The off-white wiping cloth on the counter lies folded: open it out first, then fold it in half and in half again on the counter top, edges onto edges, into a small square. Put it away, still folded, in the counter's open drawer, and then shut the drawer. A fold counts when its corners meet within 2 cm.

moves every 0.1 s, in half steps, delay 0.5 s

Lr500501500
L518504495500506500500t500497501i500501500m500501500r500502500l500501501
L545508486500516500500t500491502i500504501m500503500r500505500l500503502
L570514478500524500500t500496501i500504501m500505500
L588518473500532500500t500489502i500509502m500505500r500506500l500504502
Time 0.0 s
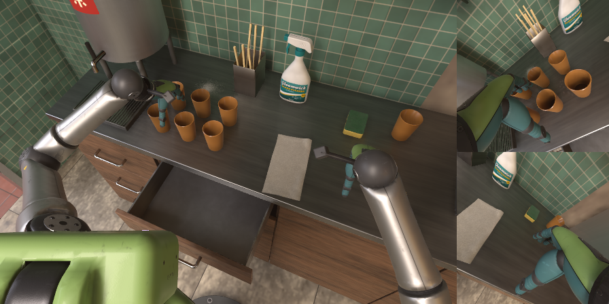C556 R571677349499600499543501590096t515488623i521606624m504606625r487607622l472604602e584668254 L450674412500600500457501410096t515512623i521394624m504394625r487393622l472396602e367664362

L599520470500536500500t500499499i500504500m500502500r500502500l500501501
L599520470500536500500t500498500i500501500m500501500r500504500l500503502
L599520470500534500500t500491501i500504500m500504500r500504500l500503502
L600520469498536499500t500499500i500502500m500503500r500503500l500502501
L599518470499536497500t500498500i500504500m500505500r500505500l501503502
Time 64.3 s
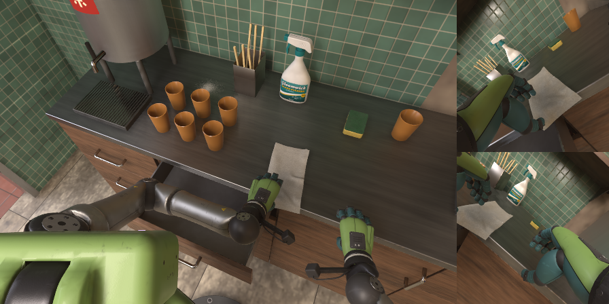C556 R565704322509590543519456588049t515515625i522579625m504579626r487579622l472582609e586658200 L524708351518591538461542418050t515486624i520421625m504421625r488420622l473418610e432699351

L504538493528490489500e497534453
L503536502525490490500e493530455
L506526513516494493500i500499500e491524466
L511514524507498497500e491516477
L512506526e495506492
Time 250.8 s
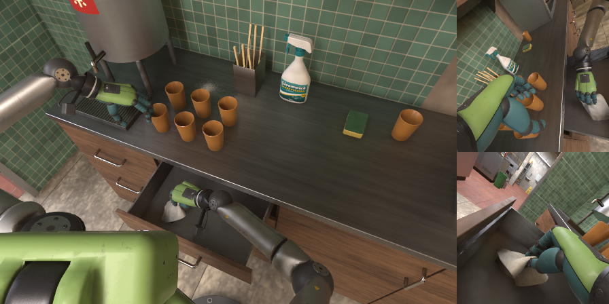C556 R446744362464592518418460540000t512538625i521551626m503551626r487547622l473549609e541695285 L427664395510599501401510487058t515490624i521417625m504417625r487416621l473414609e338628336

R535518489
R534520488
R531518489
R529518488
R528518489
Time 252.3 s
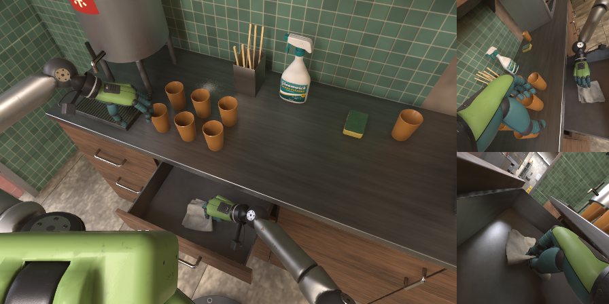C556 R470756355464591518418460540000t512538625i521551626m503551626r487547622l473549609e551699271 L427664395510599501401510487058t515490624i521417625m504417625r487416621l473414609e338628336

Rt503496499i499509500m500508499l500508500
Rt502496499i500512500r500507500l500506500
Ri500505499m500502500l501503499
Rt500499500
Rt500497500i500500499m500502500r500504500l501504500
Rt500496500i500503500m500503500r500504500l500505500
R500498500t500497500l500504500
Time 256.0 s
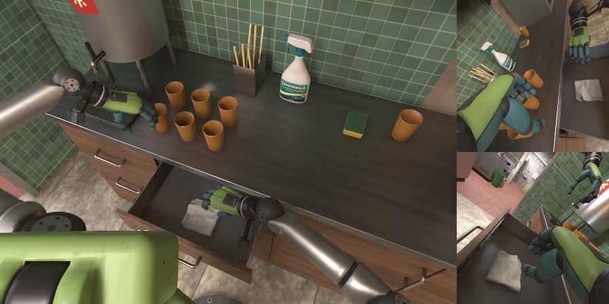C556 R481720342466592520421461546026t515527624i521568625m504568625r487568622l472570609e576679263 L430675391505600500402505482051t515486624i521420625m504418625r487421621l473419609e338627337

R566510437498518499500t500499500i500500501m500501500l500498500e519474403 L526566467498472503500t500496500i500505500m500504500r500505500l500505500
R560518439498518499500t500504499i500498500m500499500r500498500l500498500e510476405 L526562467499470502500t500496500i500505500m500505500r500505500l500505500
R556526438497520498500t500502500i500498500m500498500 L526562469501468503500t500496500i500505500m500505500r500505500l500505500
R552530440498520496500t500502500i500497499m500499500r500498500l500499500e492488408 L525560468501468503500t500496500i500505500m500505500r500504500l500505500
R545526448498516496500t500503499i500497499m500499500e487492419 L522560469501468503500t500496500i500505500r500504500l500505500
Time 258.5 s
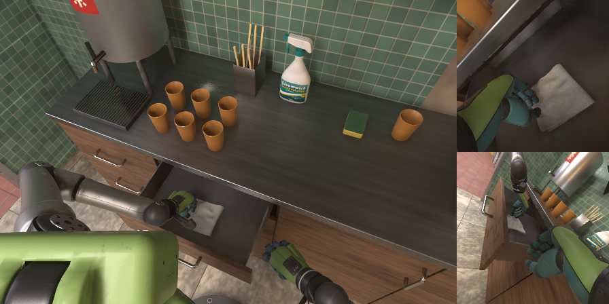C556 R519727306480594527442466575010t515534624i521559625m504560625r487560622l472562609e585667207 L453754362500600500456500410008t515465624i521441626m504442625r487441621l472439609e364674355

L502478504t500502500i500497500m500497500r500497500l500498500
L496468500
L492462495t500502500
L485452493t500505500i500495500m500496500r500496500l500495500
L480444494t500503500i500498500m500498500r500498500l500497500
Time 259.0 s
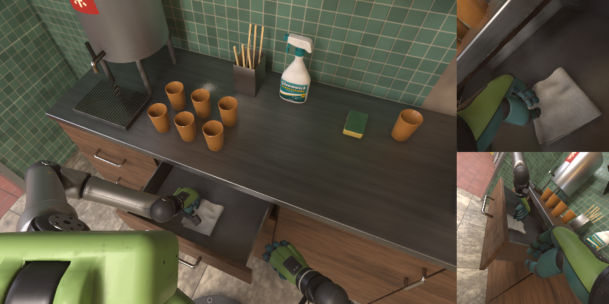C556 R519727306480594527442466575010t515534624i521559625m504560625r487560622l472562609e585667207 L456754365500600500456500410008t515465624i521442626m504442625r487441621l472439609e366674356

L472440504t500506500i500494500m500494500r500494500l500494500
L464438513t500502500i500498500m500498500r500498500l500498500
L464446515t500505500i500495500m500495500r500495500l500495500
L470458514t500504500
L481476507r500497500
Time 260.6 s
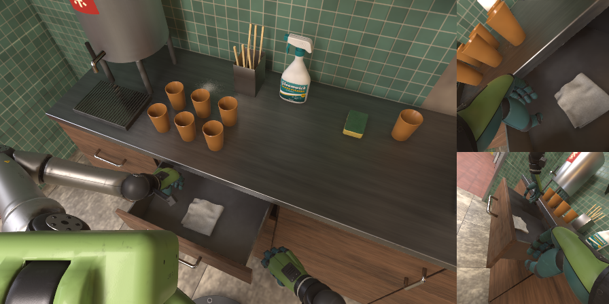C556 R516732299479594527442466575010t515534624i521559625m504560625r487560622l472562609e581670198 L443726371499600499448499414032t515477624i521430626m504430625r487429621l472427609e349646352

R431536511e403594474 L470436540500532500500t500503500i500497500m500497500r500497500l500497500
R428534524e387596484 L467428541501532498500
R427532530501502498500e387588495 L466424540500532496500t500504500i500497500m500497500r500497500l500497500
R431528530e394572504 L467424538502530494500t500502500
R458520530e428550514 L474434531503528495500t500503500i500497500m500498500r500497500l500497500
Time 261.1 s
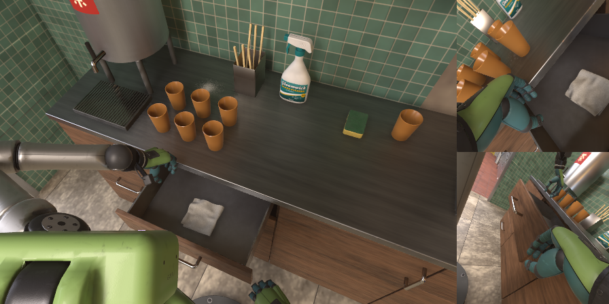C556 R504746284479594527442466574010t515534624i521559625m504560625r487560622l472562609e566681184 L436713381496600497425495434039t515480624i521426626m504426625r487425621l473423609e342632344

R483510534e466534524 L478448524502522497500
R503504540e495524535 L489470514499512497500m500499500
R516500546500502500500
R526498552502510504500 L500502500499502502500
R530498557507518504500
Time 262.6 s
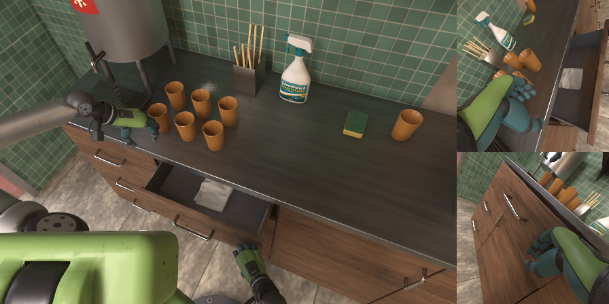C556 R497755321484590542468456584010t515534624i521559625m504560625r487560622l474561609e518716199 L425688394500600500406500465049t514485624i521421626m504421625r487420621l473418609e338624336

R524500548506516502500
R521500546r500503501l501500500
R519498538500502500500
R512498526r499504501l502499499
R506500513
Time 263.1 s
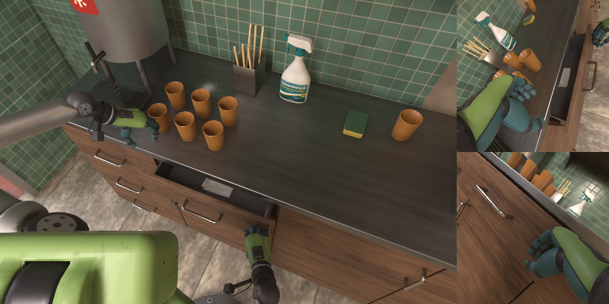C556 R505755337497583556495444583010t515534625i521559625m504560625r488558621l471562610e496719209 L425688394500600500406500465049t514485624i521421626m504421625r487420621l473418609e338624336

Rr499504501
hold
Rr500504501
hold
R501500503r500504501
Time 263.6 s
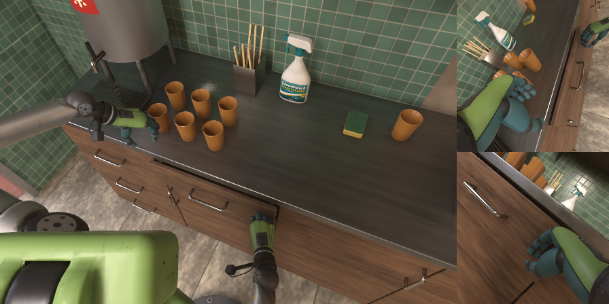C556 R510755347500582557499443582010t515534625i521559625m504560625r488558621l472562609e496721218 L425688394500600500406500465049t514485624i521421626m504421625r487420621l473418609e338624336

R503500507
R504500509e515502507
R504500512e516502508
R504500512r499504502e510502511
R504500512e504502512
R505500510r499504501e504502512
R505500510e505502510
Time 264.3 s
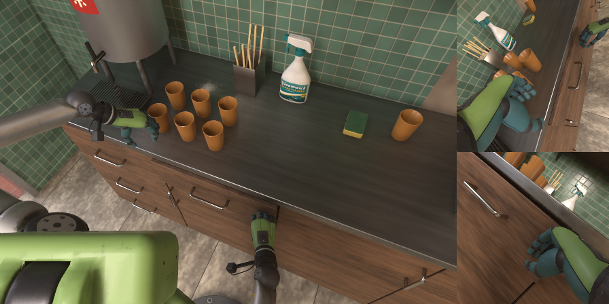C556 R510755348500582557499443582010t515534625i521559625m504560625r488559621l472562609e497721218 L425688394500600500406500465049t514485624i521421626m504421625r487420621l473418609e338624336

R504500512e505502510
R504500512e504502512
R505500510e504502512
R505498510e505502510
R505498510e505502510
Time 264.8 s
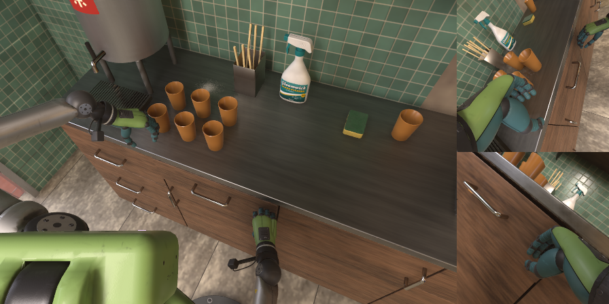C556 R512755350500582557499443582010t515534625i521559625m504560625r487560622l472562609e498722221 L425688394500600500406500465049t514485624i521421626m504421625r487420621l473418609e338624336

R506500513e506502513
R508502514e508502514
R500500500500500500500r499509503
R501502498r498510503
Rr498510503
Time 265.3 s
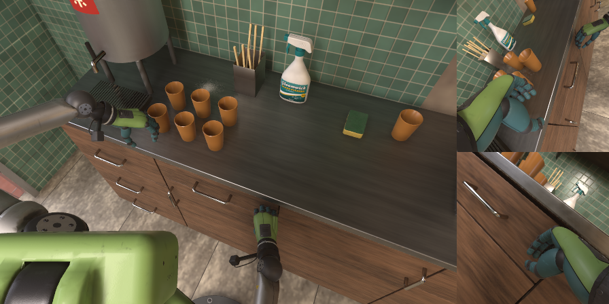C556 R513755353500582557499443582010t515534625i521559625m504560625r488557621l472562609e499722223 L425688394500600500406500465049t514485624i521421626m504421625r487420621l473418609e338624336

hold
hold
Rr499509502
hold
R499502494
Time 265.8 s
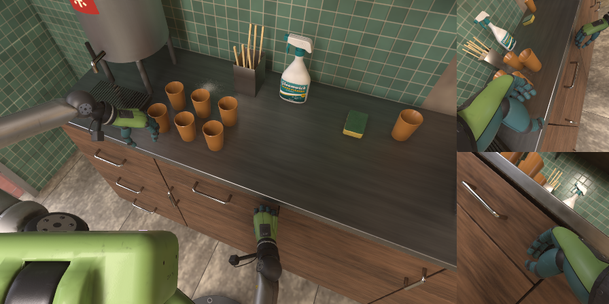C556 R513755353500582558499442582010t515534625i521559625m504559625r488559621l472562609e499722223 L425688394500600500406500465049t514485624i521421626m504421625r487420621l473418609e338624336

R491502480t500499500i500501500m500501500r498511502l500502500
R486496463t500496500i500504500m500504500r499512501l500504500
R485492445t500499500i500501500m500501500r500499499l500501500
R488488436t500494500i500506500m500506500r501499498l500506500e498488435
R492484434500498500500t500497500i500504500m500503500r501495499l500503501e504486434
R495482440t500494500i500506500m500506500r501501499l500506500e500484441
R496484450t500490500i500509500m500510500r500507500l500509500e499484450
R499492468t500486500i500513500m500514500r500511500l500514500e501490468
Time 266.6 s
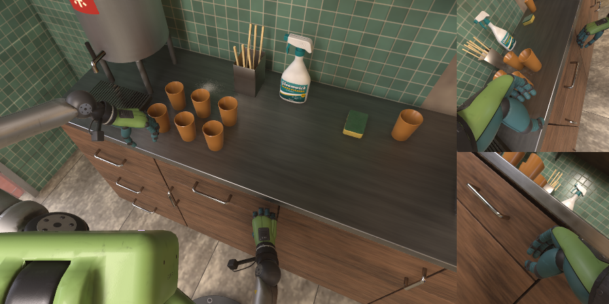C556 R511754347500582558499442582014t515532625i521561625m504562625r486571623l472564609e496721215 L425688394500600500406500465049t514485624i521421626m504421625r487420621l473418609e338624336

R500498488i500511500r500511500e500496488
R501500498e501500498
hold
hold
hold
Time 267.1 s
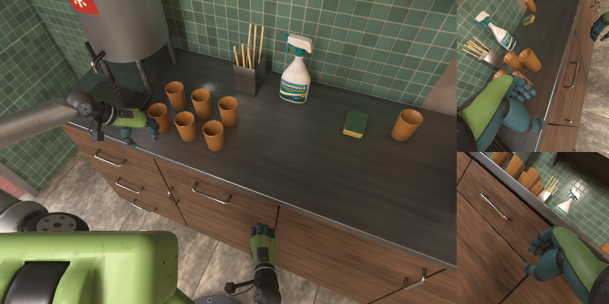C556 R509750331500582558499442582032t515523625i521570625m504571625r487571622l472573609e496717201 L425688394500600500406500465049t514485624i521421626m504421625r487420621l473418609e338624336

hold
hold
hold
hold
hold
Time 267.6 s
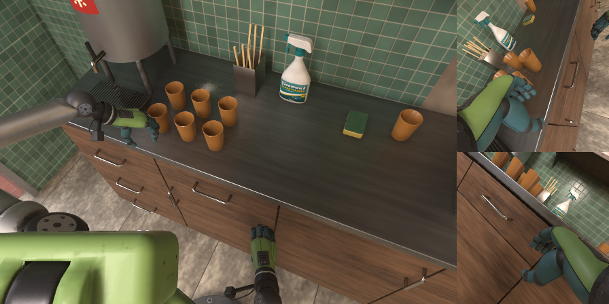C556 R509750330500582558499442582050t515514625i521579625m504579625r487580622l472582609e496717201 L425688394500600500406500465049t514485624i521421626m504421625r487420621l473418609e338624336

hold
hold
hold
hold
hold
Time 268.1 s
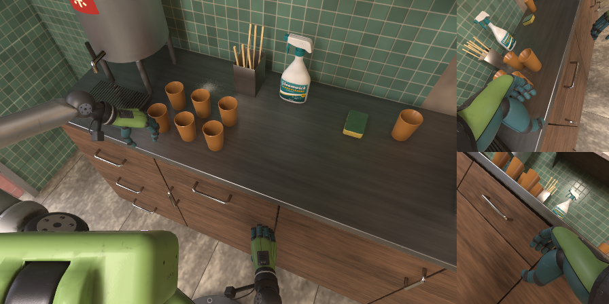C556 R509750330500582558499442582050t515514625i521579625m504579625r487580622l472582609e496717201 L425688394500600500406500465049t514485624i521421626m504421625r487420621l473418609e338624336

done
